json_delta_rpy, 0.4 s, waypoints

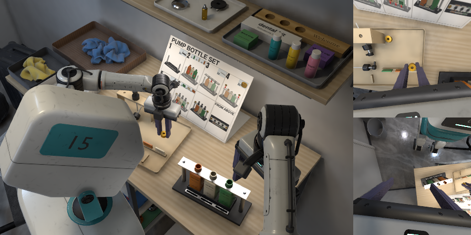R 395 -194 470, 0 0 -100, 0 100 0, 128. L 470 361 89, 0 0 -100, 56 -83 0, 25. Base. Camera 16 -464 1226, 35 57 -74, 84 -54 -1

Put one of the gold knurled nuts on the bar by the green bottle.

{"right": {"position": {"x": 0.7, "y": -0.5, "z": -0.6}, "rotation": {"roll": 0.1, "pitch": 0.1, "yaw": 0.0}}, "left": {"position": {"x": 25.8, "y": -142.0, "z": 56.7}, "rotation": {"roll": 0.0, "pitch": 0.3, "yaw": 23.2}, "grip": 0.15}, "base": {"forward": 0.1, "left": 0.0, "turn_left": 0.0}}
